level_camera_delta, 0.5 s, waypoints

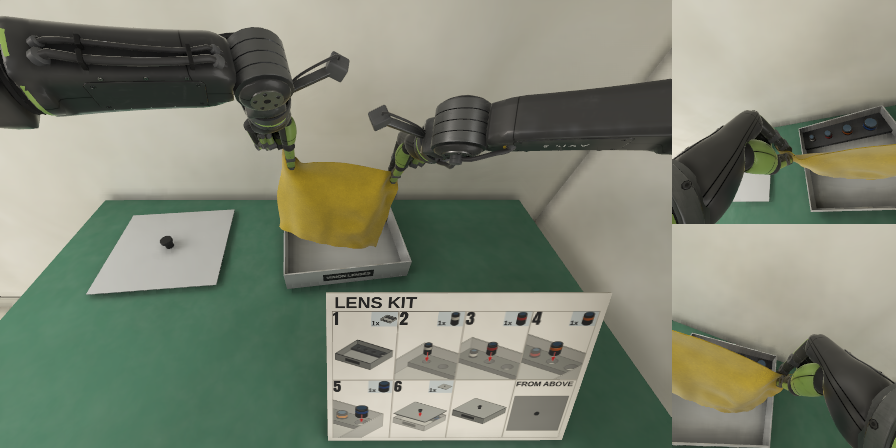R 119 340 456, -20 97 15, 13 -12 98, 0, tips 12 42 125, 19 51 126, 6 45 63, -10 43 56, -22 42 51. L -88 293 443, 13 99 6, 39 1 -92, 0, tips 12 -39 125, 18 -53 126, 7 -45 63, -10 -43 56, -22 -42 51. Base. Camera 620, 0 73 68, 100 0 0

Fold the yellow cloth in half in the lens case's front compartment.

R509479505494476490500t505516495i500486494m500499501r500500500l500500500 L500519496503526505500t504486496i501514495m500500500r500500500l500500500 B500500500
